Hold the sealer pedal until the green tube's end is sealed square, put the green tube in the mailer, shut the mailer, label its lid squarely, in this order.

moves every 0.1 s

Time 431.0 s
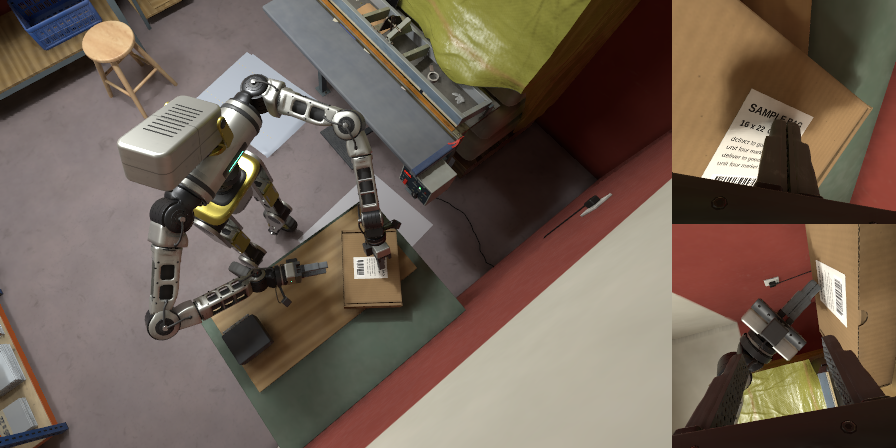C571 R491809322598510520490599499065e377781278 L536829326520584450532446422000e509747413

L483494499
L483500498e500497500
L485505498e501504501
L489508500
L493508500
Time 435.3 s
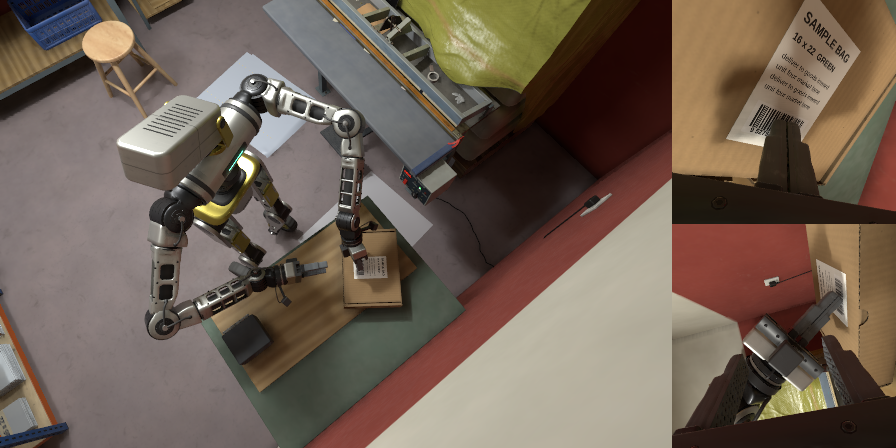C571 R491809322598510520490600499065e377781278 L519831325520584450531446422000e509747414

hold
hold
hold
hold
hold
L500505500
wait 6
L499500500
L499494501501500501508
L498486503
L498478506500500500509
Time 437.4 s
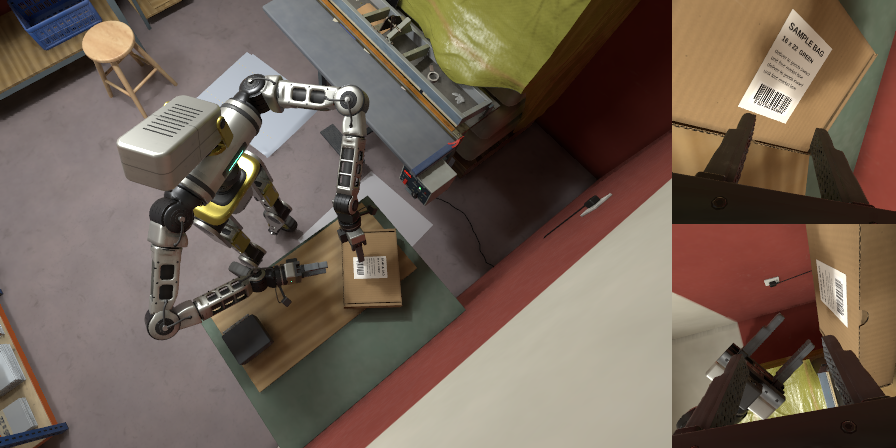C571 R491809322598510520490600499065e377781278 L516814334520585451532447422049e511734423

L497479521500500500517
L497479520
L497480521500500500517e499483522
L498480521
L499480521501500500512
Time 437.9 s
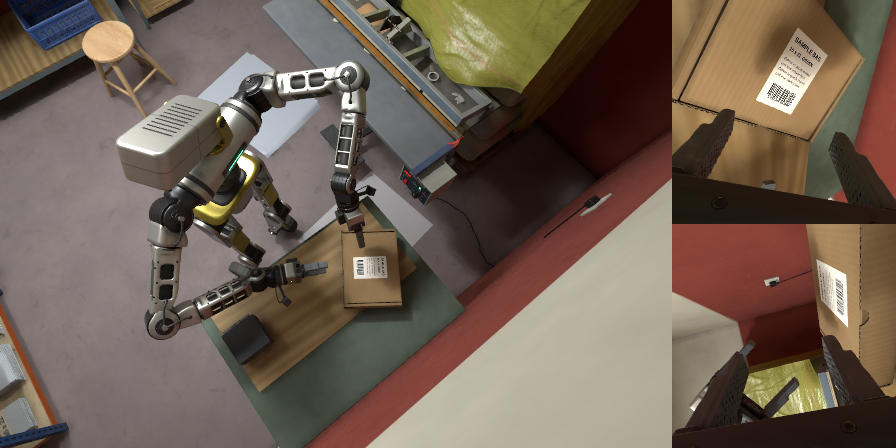C571 R491809322598510520490600499065e377781278 L515803345520584450532446422094e511726436

L499481518
L499484515500500501505
L499488511
L499492508500500500500
hold
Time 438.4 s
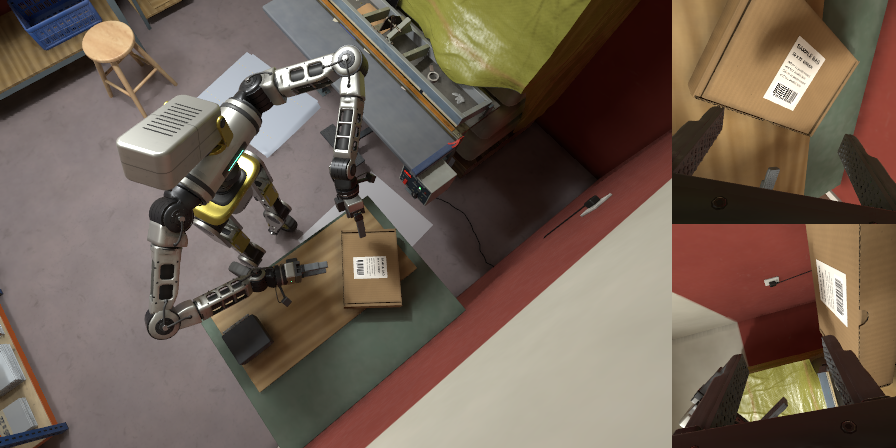C571 R491809322598510520490599499065e377781278 L515796352520585450532447422100e510722445

L500499501
hold
hold
hold
hold
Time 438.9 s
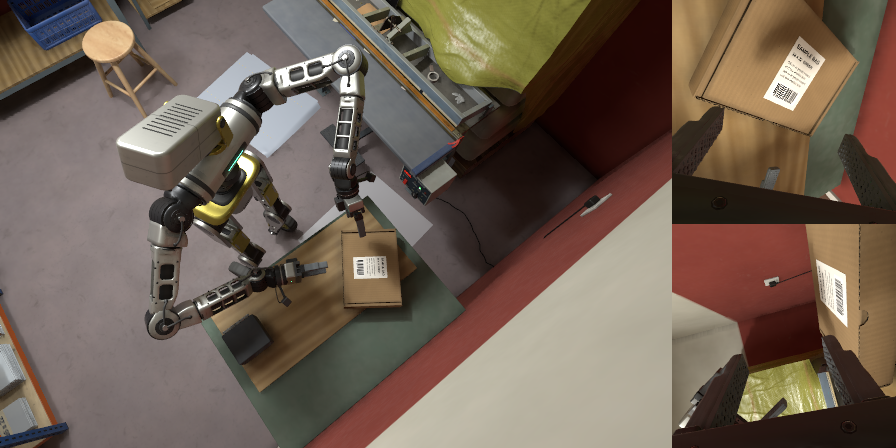C571 R491809322598510520490599499065e377781278 L515796352520585451532447422100e509722446

hold
hold
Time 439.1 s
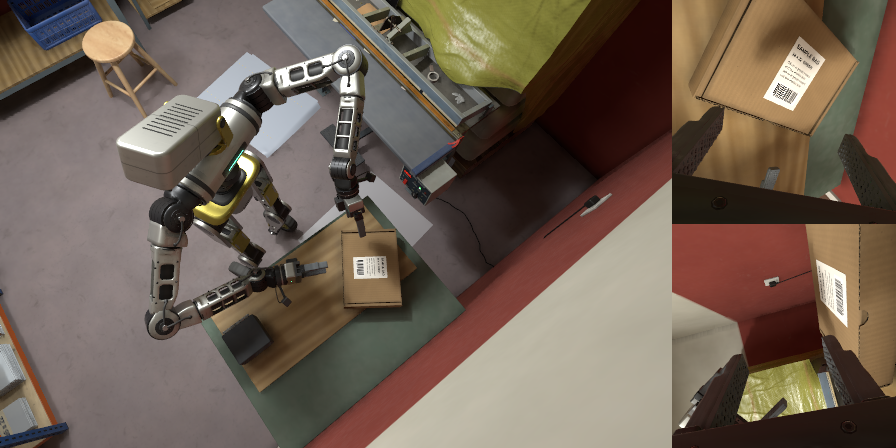C571 R491809322598510520490599499065e377781278 L515796352520585451532447422100e509722446

hold
hold
hold
hold
hold
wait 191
done
